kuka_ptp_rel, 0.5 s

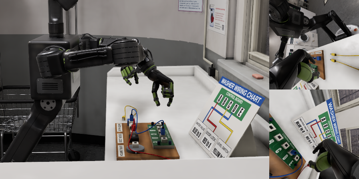R joints 102 27 -102 114 59 -96 67, 475 -122 1038, 1 -48 -88, 98 16 -8, 15, tips 15 25 124, 15 68 125, 7 43 74, -10 40 66, -21 39 60. L joints 22 88 -22 108 136 -83 -132, 344 320 1033, 40 -41 -82, 72 69 0, 17, tips 15 -24 125, 15 -70 126, 7 -43 74, -10 -40 66, -22 -39 59. Torso joints 456. Base. Camera 376 -1820 1478, -1 98 -22, 100 1 0

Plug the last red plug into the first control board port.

R: PTP_REL {A1 0.67, A2 0.20, A3 -2.88, A4 -2.58, A5 2.10, A6 -0.42, A7 -22.08}
R: GRIP(15.1)
L: PTP_REL {A1 0.11, A2 0.00, A3 0.09, A4 -0.01, A5 0.05, A6 -0.14, A7 0.14}
L: GRIP(17.2)
SET_torso({t1 -1.2})
